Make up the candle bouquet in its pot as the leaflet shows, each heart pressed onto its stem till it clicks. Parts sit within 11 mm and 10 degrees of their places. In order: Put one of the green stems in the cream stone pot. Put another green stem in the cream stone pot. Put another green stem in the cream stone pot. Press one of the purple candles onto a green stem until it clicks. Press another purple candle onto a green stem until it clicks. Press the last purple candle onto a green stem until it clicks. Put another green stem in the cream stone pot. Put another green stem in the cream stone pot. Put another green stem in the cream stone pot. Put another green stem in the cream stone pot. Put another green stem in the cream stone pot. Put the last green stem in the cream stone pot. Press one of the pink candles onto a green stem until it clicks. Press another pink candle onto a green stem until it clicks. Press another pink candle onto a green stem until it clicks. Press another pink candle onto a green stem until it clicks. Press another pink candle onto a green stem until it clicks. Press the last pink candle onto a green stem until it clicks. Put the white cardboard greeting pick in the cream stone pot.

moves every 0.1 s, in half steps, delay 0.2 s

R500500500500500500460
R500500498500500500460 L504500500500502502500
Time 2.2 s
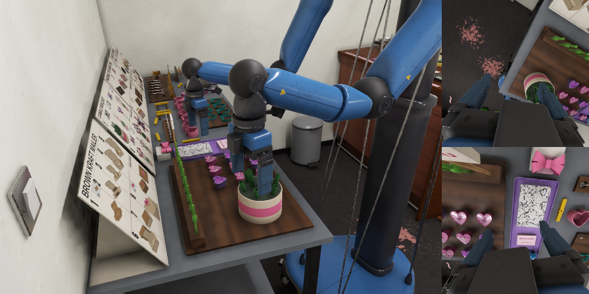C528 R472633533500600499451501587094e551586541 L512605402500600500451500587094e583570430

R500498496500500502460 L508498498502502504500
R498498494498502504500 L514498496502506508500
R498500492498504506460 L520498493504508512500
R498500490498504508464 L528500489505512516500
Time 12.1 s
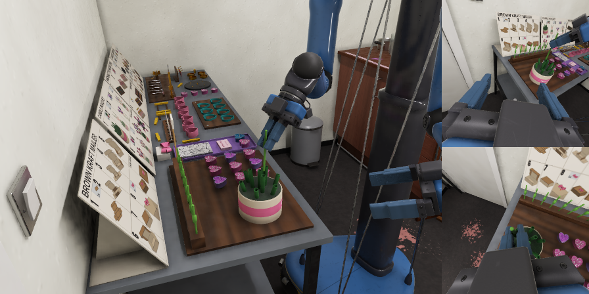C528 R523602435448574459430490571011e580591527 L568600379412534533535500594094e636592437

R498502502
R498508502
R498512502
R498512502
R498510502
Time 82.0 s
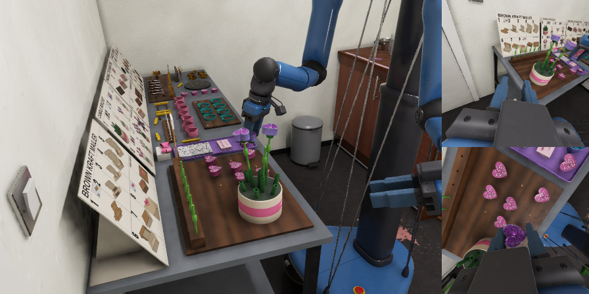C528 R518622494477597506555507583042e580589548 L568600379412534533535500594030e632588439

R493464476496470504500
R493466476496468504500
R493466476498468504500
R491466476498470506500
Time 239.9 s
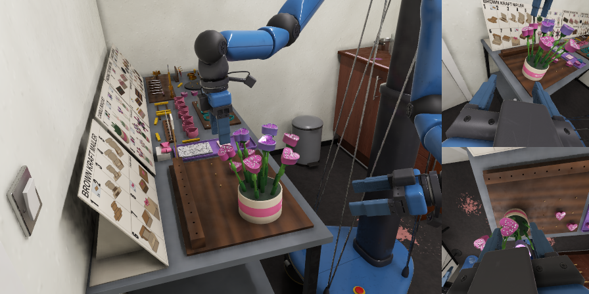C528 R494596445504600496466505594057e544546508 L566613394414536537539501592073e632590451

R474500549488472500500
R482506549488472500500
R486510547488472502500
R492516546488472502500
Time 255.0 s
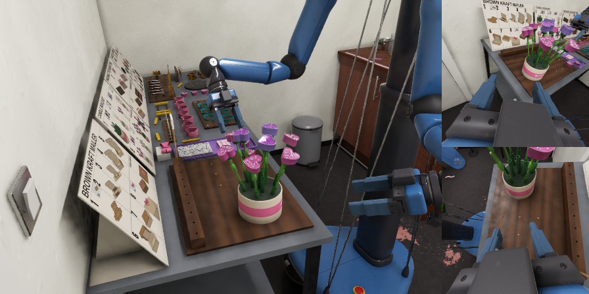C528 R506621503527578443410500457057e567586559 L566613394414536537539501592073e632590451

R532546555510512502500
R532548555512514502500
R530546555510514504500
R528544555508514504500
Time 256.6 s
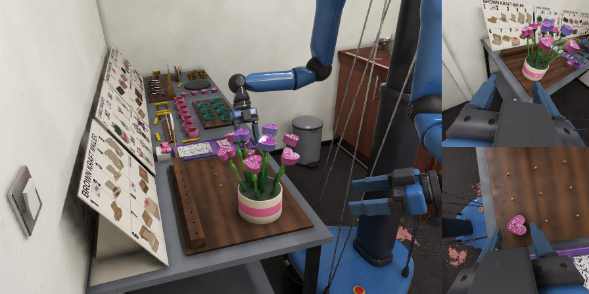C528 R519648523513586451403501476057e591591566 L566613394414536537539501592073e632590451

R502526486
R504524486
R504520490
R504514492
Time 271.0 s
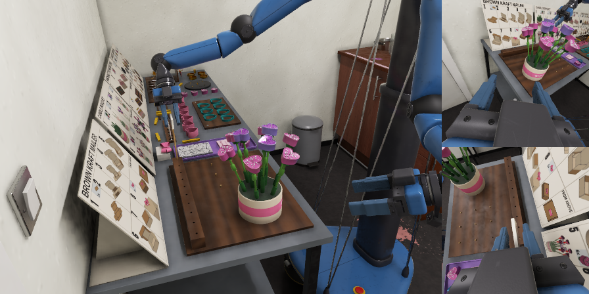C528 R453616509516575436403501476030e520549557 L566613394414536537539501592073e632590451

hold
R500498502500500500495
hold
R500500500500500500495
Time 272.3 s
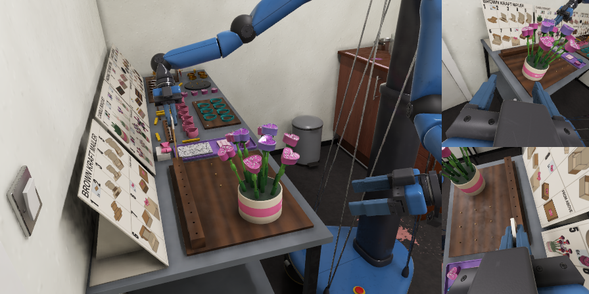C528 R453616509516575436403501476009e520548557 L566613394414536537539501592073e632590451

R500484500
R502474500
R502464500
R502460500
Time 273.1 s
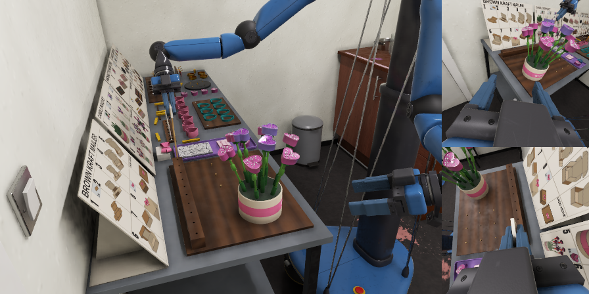C528 R454603508516575436403501476009e525555557 L566613394414536537539501592073e632590451

R563480470
R567484468
R567484468
R567484468
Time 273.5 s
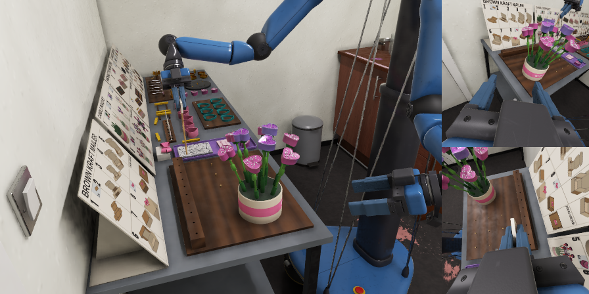C528 R467598502516575436403501477009e535567555 L566613394414536537539501592073e632590451

R567484468
R565482468
R565482468
R565482470
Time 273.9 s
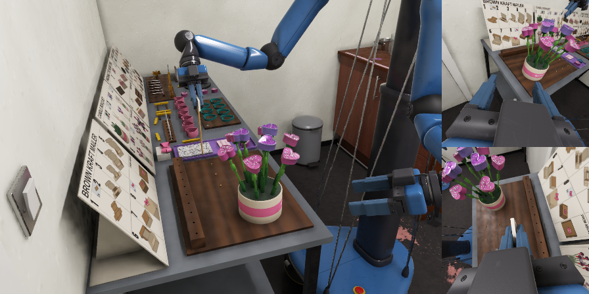C528 R482595495516575436403501477009e546575553 L566613394414536537539501592073e632590451

R565482470
R565482468500498498500
R565484468
R561484470
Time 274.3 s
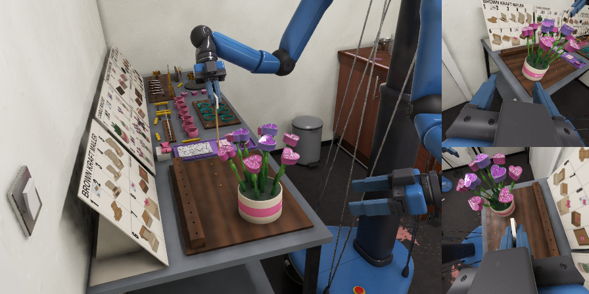C528 R496591488516575436403501476009e555580551 L566613394414536537539501592073e632590451

R557484472
R549488476
R539490483
R528492489
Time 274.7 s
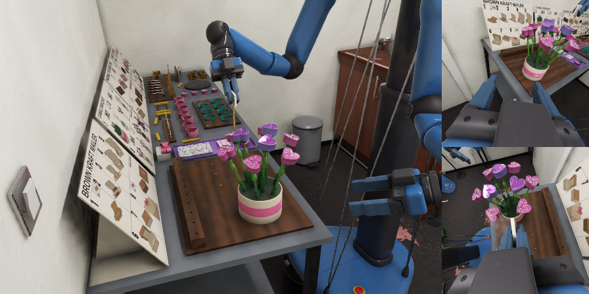C528 R509588482517575436403501476009e562583550 L566613394414536537539501592073e632590451

R518496491
R508498496
hold
hold
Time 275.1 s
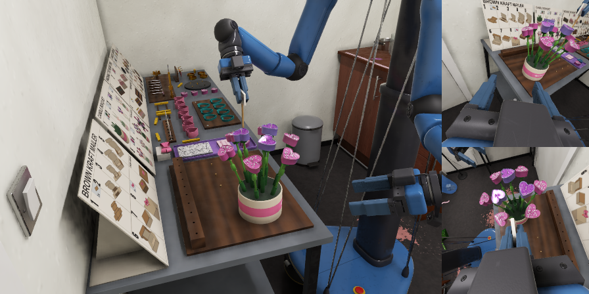C528 R513586480517575436403501476009e564583550 L566613394414536537539501592073e632590451

R502498494
R504494486
R507490478
R509486468
R510482456
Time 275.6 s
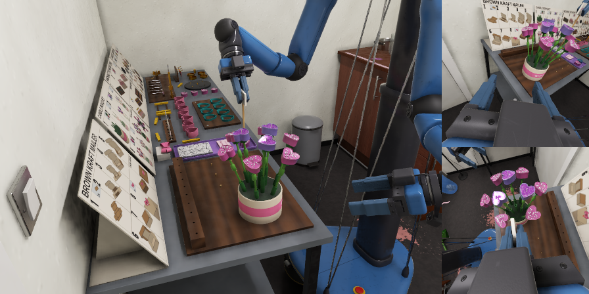C528 R513586477517575436403502476009e563583548 L566613394414536537539501592073e632590451

R512478448
R514476441
R514476437
R514482439
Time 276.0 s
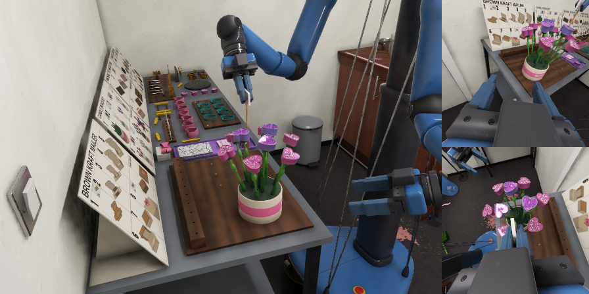C528 R516582467517575436403502476009e561580542 L566613394414536537539501592073e632590451

R514484443
R514486447
R512490454
R511494462
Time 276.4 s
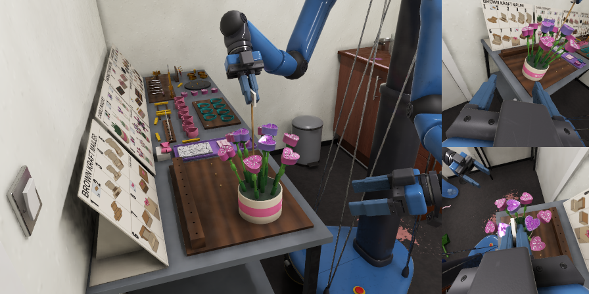C528 R519578454517575436403502476009e560577535 L566613394414536537539501592073e632590451

R509498468
R505502474
R505508480
R504512490
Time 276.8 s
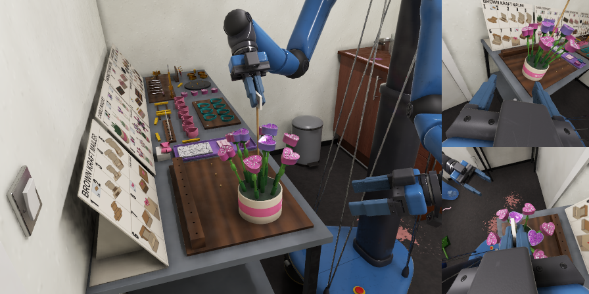C528 R521577445517575436403502476009e560575531 L566613394414536537539501592073e632590451

R500512498
R500508500
hold
hold
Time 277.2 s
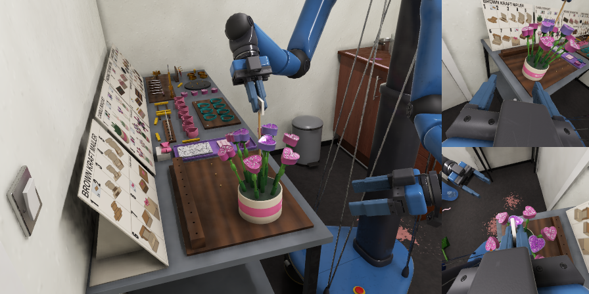C528 R521579443517575436403502476009e560575530 L566613394414536537539501592073e632590451

R500502502
R500508502
R500512502
R500516500
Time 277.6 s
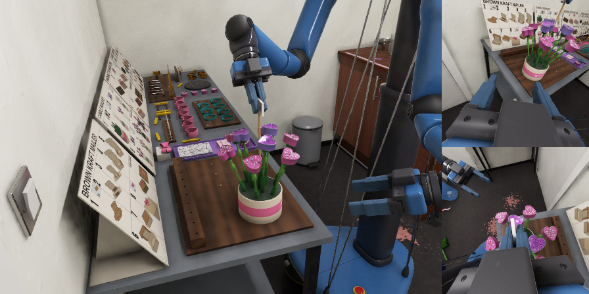C528 R521580443517575436403502476009e561576531 L566613394414536537539501592073e632590451

R500518500
R500518500
R500518502
R500518502
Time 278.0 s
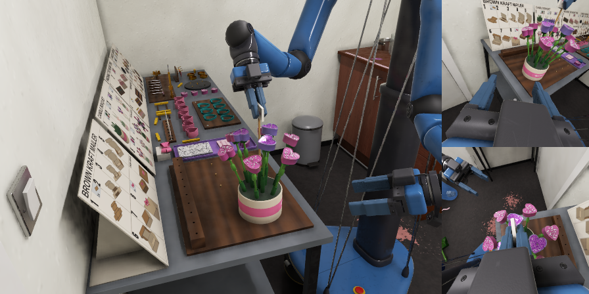C528 R521584443517575436403502476009e562577532 L566613394414536537539501592073e632590451

R500516500
R500514500
R500508500
hold
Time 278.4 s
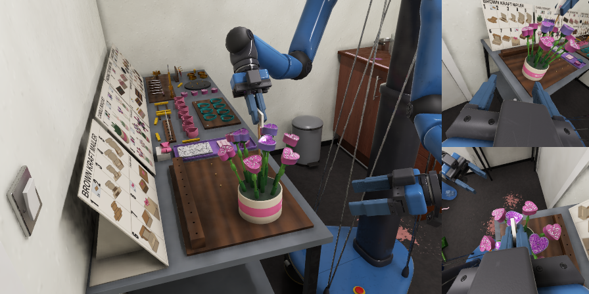C528 R521588443517575436403502476009e563577533 L566613394414536537539501592073e632590451

hold
R500504500
hold
hold
R500504500500500500530
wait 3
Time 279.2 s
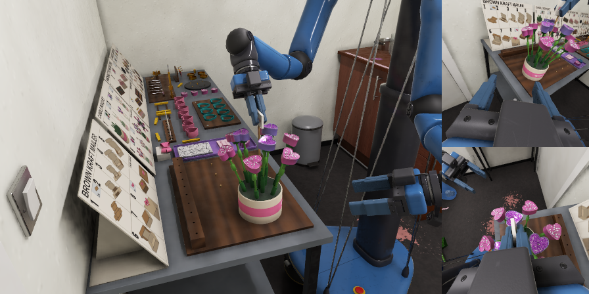C528 R521588443517575436403501476012e563578533 L566613394414536537539501592073e632590451

hold
hold
R500496504
R498490508
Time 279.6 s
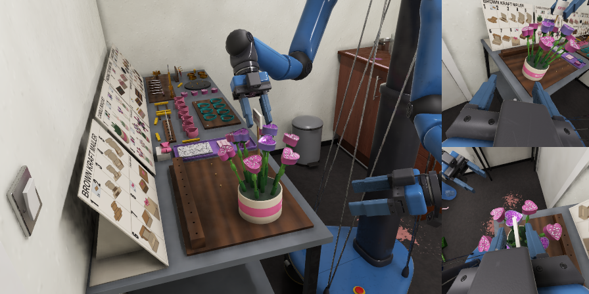C528 R521589443517575436403501476039e563578533 L566613394414536537539501592073e632590451

R496482514
R495474520
R493470526
R491466528
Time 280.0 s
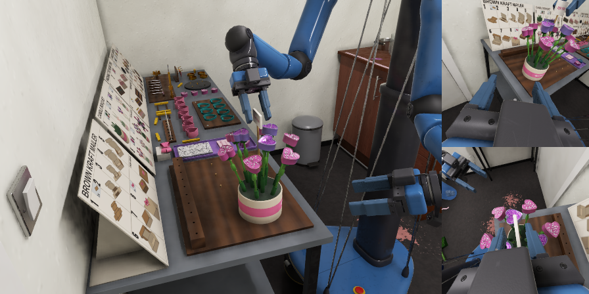C528 R521585446517575436403501476039e562578534 L566613394414536537539501592073e632590451

R489468536496500498500
R490474548490500498500
R486482561486500496500
R484490569484500497500
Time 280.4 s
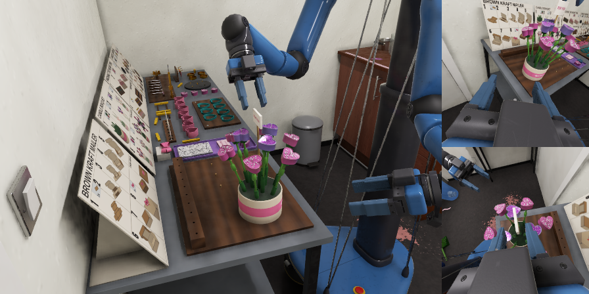C528 R518579455517572433403501476039e561579538 L566613394414536537539501592073e632590451

R483496573482500497540
R483502575484500497500
R485504573486500496500
R486504569486500496500
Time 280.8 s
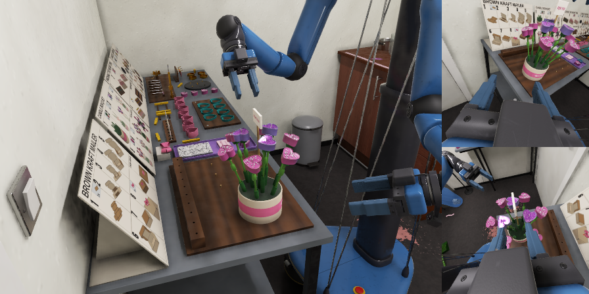C528 R514577471519563424403500476045e563583549 L566613394414536537539501592073e632590451

R488504560488500496500
R490502548490498496500
R491502536494498498500
R493502526496500498500
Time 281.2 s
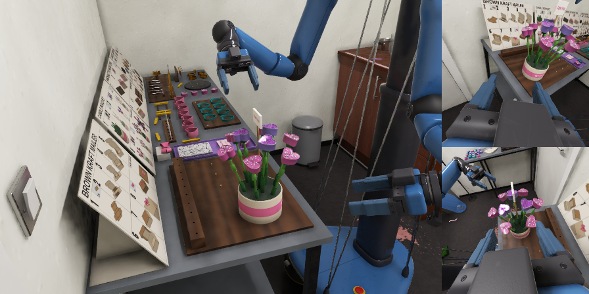C528 R512578484520554419403500476079e566585556 L566613394414536537539501592073e632590451

R496502514
hold
hold
hold
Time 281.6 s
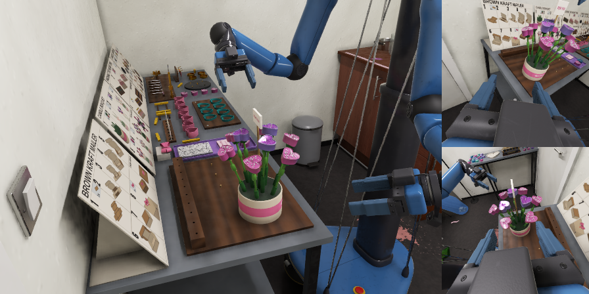C528 R511579488521553418403501476079e566586558 L566613394414536537539501592073e632590451

hold
hold
hold
hold
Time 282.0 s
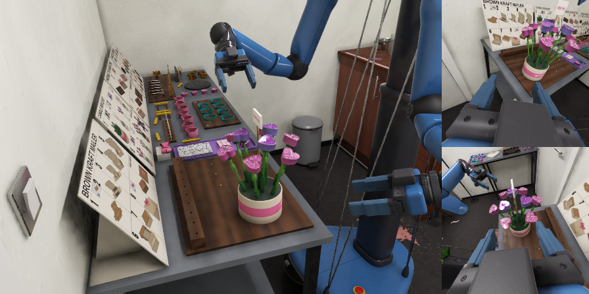C528 R511579488521553418403501476079e566586558 L566613394414536537539501592073e632590451

hold
hold
hold
hold
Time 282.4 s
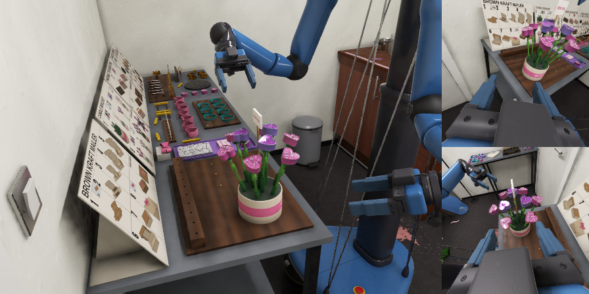C528 R511579488521553418403501476079e566586558 L566613394414536537539501592073e632590451

done
